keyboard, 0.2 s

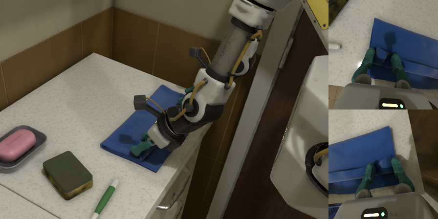R 134 552 783, -53 81 26, 44 0 90, 37. L 22 550 580, -53 81 26, 44 0 90, 37. Camera 1456, 8 61 79, 99 -13 0

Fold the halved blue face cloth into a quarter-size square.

R> r3 l1 L> r2 w1 l1
